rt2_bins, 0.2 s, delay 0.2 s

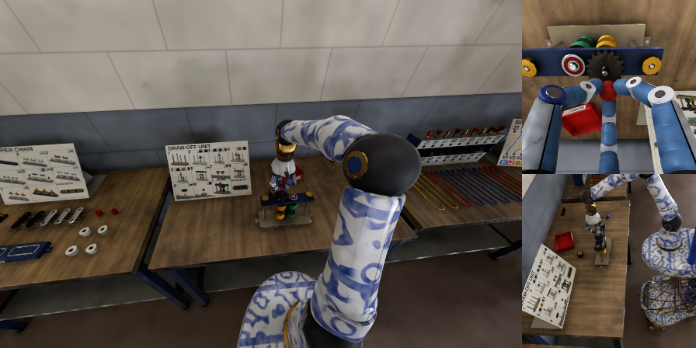R 509 22 1095, 1 0 -100, 49 87 0, 13, tips 0 -15 146, 12 7 145, -12 7 145. Base. Camera 22 144 1622, 73 -6 -68, -8 -100 0

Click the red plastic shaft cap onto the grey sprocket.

0 128 128 125 128 128 128 255 128 128 128 128 128 128 128 128 128 128 128 128
